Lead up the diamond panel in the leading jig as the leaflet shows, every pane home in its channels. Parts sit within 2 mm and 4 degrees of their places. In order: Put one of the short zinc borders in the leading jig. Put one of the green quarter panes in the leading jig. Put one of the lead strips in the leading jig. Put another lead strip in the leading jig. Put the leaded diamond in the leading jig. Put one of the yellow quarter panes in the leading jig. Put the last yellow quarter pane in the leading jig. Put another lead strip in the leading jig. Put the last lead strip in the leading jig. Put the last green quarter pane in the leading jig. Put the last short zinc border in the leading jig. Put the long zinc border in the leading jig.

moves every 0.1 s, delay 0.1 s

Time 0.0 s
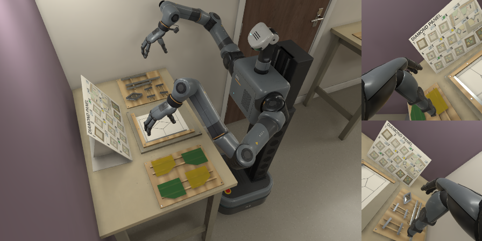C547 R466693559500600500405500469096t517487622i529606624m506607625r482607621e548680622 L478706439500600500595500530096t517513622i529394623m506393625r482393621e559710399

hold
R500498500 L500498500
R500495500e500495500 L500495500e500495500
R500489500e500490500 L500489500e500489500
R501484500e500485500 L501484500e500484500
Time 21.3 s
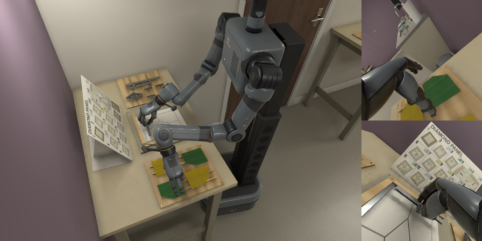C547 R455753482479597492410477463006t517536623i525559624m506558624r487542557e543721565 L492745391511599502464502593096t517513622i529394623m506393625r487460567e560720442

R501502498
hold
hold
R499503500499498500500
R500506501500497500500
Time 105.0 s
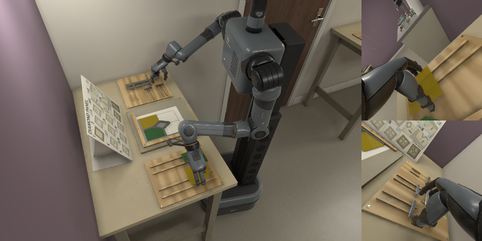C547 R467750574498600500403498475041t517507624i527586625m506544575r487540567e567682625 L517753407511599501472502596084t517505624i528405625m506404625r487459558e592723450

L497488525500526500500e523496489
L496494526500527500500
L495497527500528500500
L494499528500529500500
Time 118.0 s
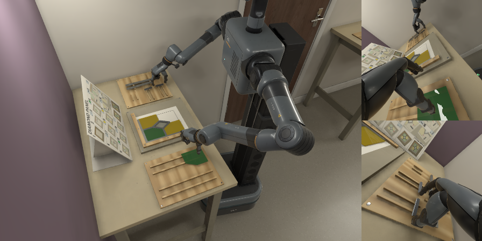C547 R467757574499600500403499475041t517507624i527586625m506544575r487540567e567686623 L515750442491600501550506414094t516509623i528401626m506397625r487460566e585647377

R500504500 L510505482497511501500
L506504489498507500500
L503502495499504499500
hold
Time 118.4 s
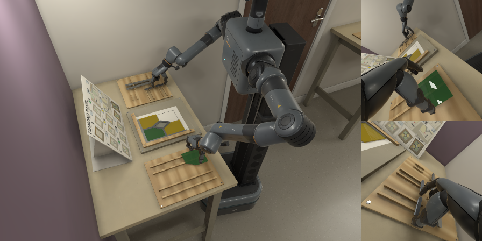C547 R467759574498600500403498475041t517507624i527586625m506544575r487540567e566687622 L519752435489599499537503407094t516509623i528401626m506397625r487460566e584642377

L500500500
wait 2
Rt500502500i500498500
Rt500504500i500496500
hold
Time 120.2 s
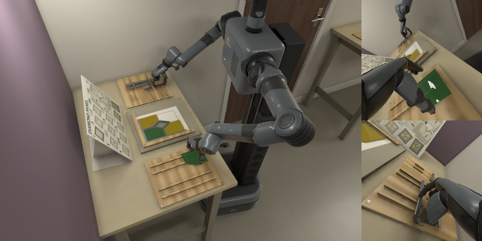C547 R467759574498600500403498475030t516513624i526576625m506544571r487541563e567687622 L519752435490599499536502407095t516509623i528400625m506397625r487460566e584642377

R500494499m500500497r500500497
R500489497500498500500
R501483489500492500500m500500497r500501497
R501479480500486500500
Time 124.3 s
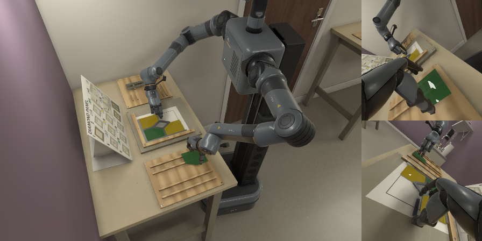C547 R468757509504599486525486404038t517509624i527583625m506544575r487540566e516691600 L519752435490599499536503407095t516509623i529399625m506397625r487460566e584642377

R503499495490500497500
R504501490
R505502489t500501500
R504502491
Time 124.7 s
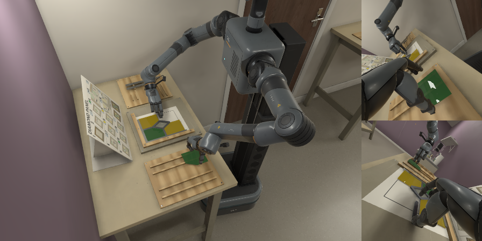C547 R469756506506597475524474406038t516508624i527583625m506544575r487540566e517693599 L519752435489599499536502407095t516509623i529399625m506397625r487460566e584642377

Rt501502500
R501502500
R502502503
R506502507
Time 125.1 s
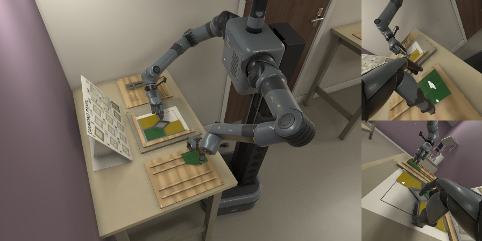C547 R470756505506597475524474406037t516510624i527583625m506544575r487540566e517693599 L519752435490599499536502407095t516509623i529399625m506397625r487460566e584643377

R511501505
R516501498
R516501490
R512501482t501499500
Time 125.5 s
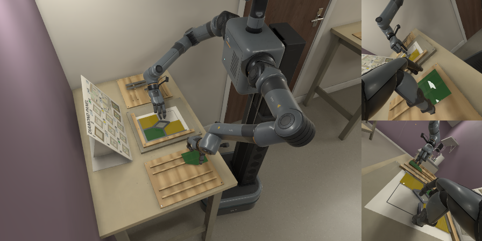C547 R475756505506597475524474406036t517511624i527583625m506544575r487540566e520693602 L519752435490599499536502407095t516509623i529399625m506397625r487460566e584642377

R505501479
R497501481
R492501485t500499500
R491501489
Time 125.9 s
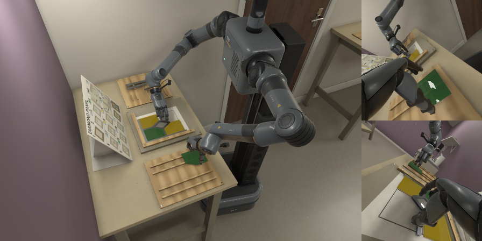C547 R476756497507597475524474406037t518510624i527583625m506544575r487540566e517695597 L519752435490599499536503407095t516509623i529399625m506397625r487460566e584642377

R492501493t499499500
R495501496t498499500
R497501497
hold
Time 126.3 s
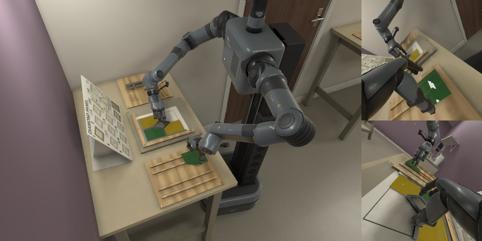C547 R473756494507597475524474406037t518509624i527583625m506544575r487540566e515695594 L519752435490599499536502407095t516509623i529399625m506397625r487460566e584642377

R500501501
R502501504t498500500
R503496505
R505488506
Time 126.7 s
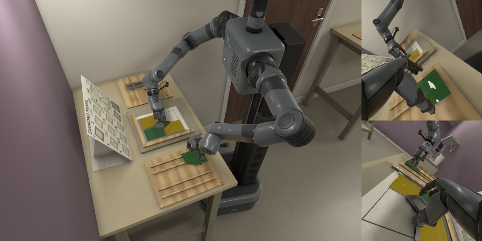C547 R474756495507597475524474406037t516510624i527583625m506544575r487540566e516695595 L519752435490599499536503407095t516509623i529399625m506397625r487460566e584643377

R504482505
R503482504t501500500
R502487502
hold
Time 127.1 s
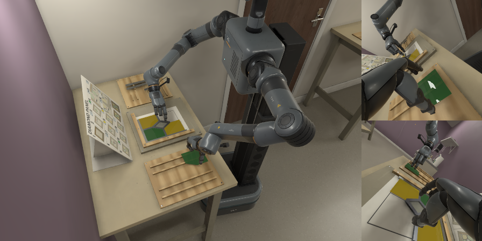C547 R475749497506597475524474406037t516509624i527583625m506544575r487540566e517692599 L519752435490599499536502407095t516509623i529399625m506397625r487460566e584642377

hold
hold
R498499505500503500500t500497500i500503500
R496499512501507500500
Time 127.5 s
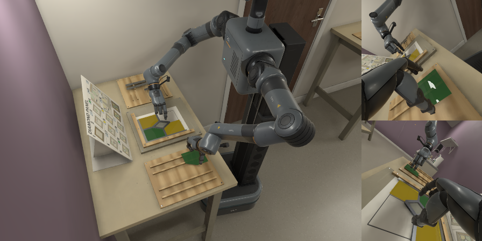C547 R475748497506597475524474406037t517509624i527583625m506544575r487540566e517692600 L519752435490599499536503407095t516509623i529399625m506397625r487460566e584642377

R492500523502514500500t500498500e511489521
R488500532503520501500e517485528
R485501541504524501500
R483501546505527500500
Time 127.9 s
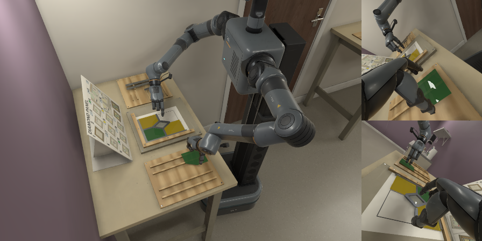C547 R471748508500597478501478403041t517507624i527586625m506544575r487540566e524687610 L519752435490599499536503407095t516509623i529399625m506397625r487460566e584642377

R482500548505529499500
R483499548505530499500
R482499548505530499500
R481500547504529498500
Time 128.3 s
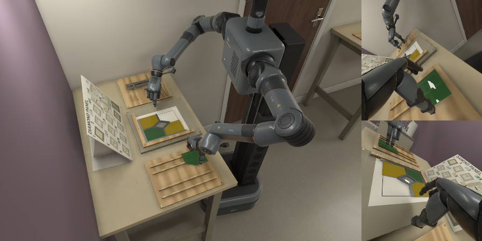C547 R463748529494599487459485410041t517507624i527586625m506544575r487540566e536681620 L519752435490599499536503407095t516509623i529399625m506397625r487460566e584642377

R480501547504529497500
R480501547504529497500
R481502546504529497500
R482503543504527497500
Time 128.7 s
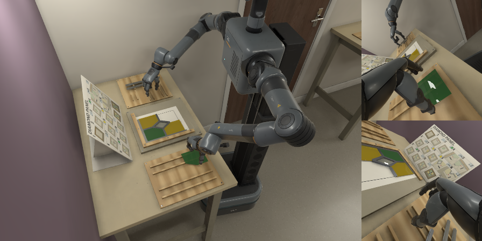C547 R455748550494600494425492435041t517507624i527586625m506544575r487540566e545682623 L519752435490599499536503407095t516509623i529399625m506397625r487460566e584642377

R485503536503523497500
R488503528502518497500
R492504519502512498500
R496504511501507499500
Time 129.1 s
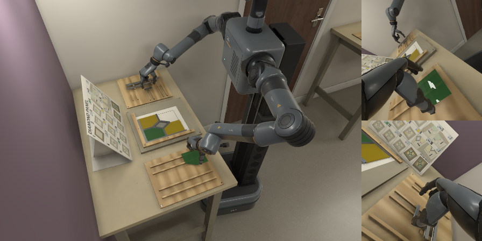C547 R450749564498600499408497461041t517507624i527586625m506544575r487540566e547685622 L519752435490599499536503407095t516509623i529399625m506397625r487460566e584642377

R498502505
hold
L500500500
hold
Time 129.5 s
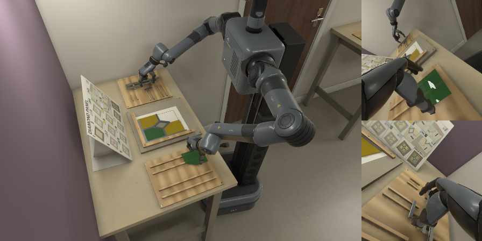C547 R449750566498600499407498464041t517507624i527586625m506544575r487540566e548686621 L519752435490599499536502407095t516509623i529399625m506397625r487460566e584642377

R500501500
R500506500
R501512500
R501516500
R501518500
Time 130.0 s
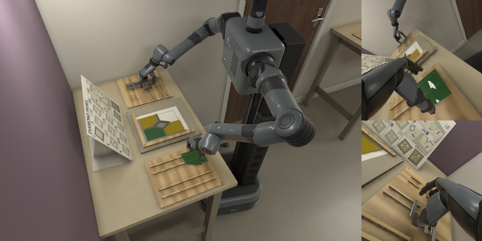C547 R449754566498600499407498464041t517507624i527586625m506544575r487540566e548688620 L519752435490599499536502407095t516509623i529399625m506397625r487460566e584643377

R500514500
R499508500
R499504500
hold
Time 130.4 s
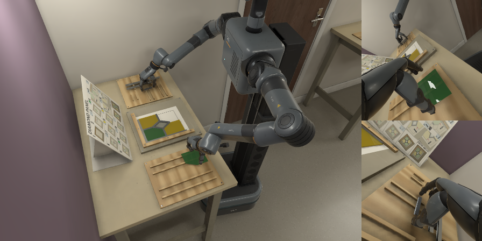C547 R449759566498600499407498464041t517507624i527586625m506544575r487540566e548690619 L519752435490599499536502407095t516509623i529399625m506397625r487460566e584643377

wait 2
Rt500504500i500496500
hold
Rt500504500
Rt500503500i500496500
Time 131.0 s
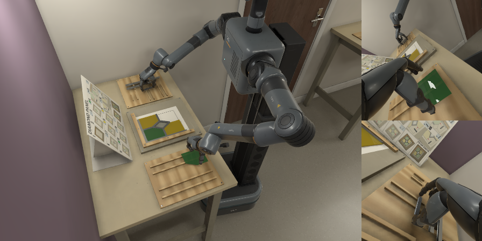C547 R449759566498600499407498464035t517511624i527582625m506544575r487540566e548690619 L519752435490599499536502407095t516509623i529399625m506397625r487460566e584643377

Ri500496500
Rt500502500i500495500
Rt500503500i500495500
Rt500503500i500495500
Rt500502500i500497500
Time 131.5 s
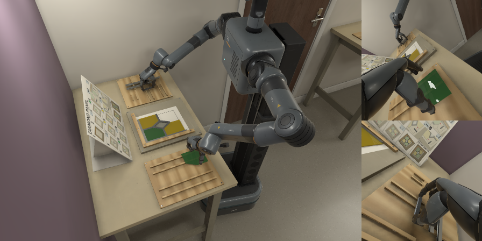C547 R449759566498600499407498464031t517512624i526577625m506544575r487540566e548690619 L519752435490599499536502407095t516509623i529399625m506397625r487460566e584643377

Rt501506500i500494499m500500498r500500498
Rm500500497r500500497
Rt501508499i500492498
Rm500500497r500500497
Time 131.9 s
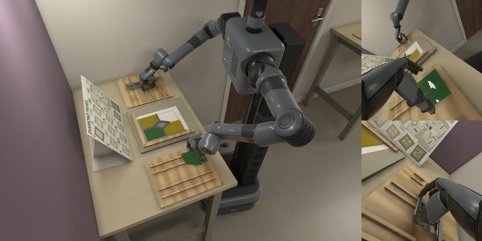C547 R449759566498600499407498464030t517513624i526576625m506544572r487541564e548690619 L519752435490599499536502407095t516509623i529399625m506397625r487460566e584643377

Rm500500497r500500497
R500498500i500493500m500500497
R501495500m500500497r500500497
R503490497500501500500
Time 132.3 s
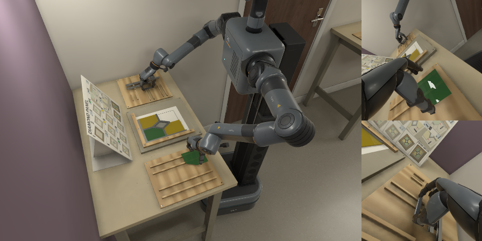C547 R449758566498600499407498464030t517513623i526576625m506544569r487541561e548690619 L519752435490599499536502407095t516509623i529399625m506397625r487460566e584643377

R507484492m500500497r500501498
R513480484500501500500
R521480473500501500500
R527485464500502499500
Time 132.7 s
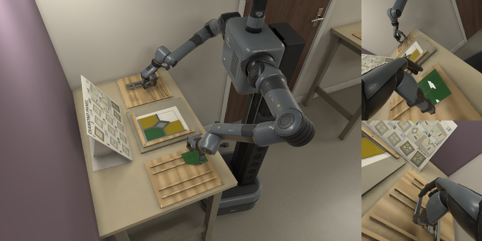C547 R455750559498600499406498466030t517513623i526576625m506544566r487541559e551690620 L519752435490599499536502407095t516509623i529399625m506397625r487460566e584643377

R532492457500502499500
R534497453500502500500
R535500452500502500500
R534501453500502500500
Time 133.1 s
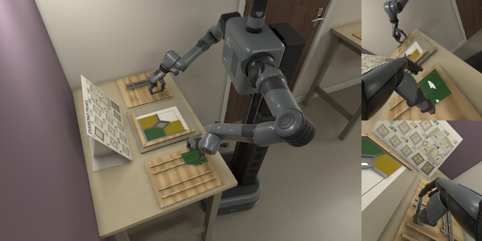C547 R469748540498600499405498469030t517513623i526576625m506544566r487541559e555699613 L519752435490599499536502407095t516509623i529399625m506397625r487460566e584643377

R534500453500502500500
R534500454500502500500
R534501453500502500500e502523472
R532504456500502499500e501521471
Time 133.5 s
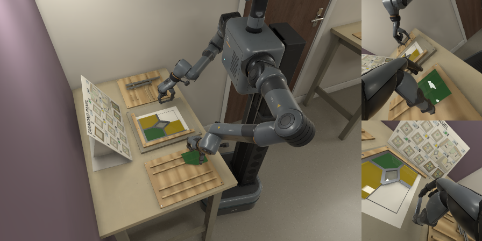C547 R483748520498600500404498472030t517513623i526576625m506544566r487541559e557710602 L519752435490599499536502407095t516509623i529399625m506397625r487460566e584643377

R528507460500502499500e502518472
R523511467
R518514475500501500500
R512515484
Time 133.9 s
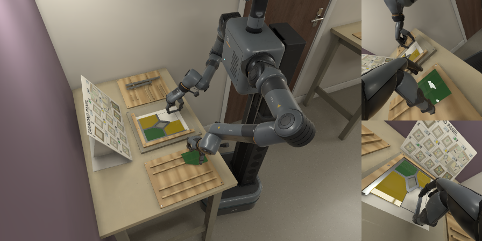C547 R493753505498600500403498475030t517513623i526576625m506544566r487541559e558716591 L519752435490599499536502407095t516509623i529399625m506397625r487460566e584643377

R507515491
R503511495
R502507498
R501504500
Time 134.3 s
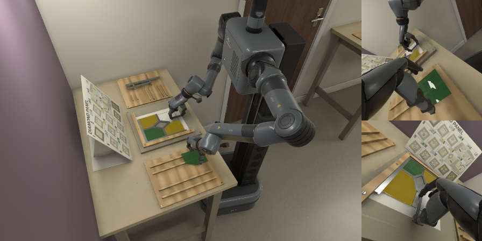C547 R495757502498600500403499475030t517513623i526576625m506544566r487541559e560717589 L519752435490599499536502407095t516509623i529399625m506397625r487460566e584643377

hold
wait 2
Rt501503500i500496499
Rt501500500i500499500
Rt500499500i500501500
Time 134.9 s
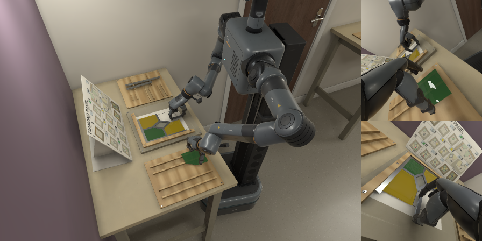C547 R495758502499600500403499475030t517513623i526576625m506544566r487541559e560717589 L519752435490599499536502407095t516509623i529399625m506397625r487460566e584643377

Rt500499500i500502500
Rt499498500i500502500
Rt500497500i500503500
Rt500496500i501506500m500500503r500499503
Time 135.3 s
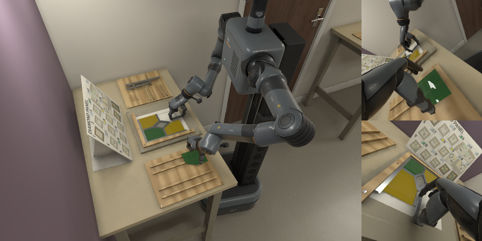C547 R495758502499600500403499475034t517511623i526579625m506544566r487541559e560717589 L519752435490599499536502407095t516509623i529399625m506397625r487460566e584643377

Rt500498500i500505500m500500506r500499505
Rm500500506r500499506
Rt500501500m500500506r500500505
Ri500500499r500500503
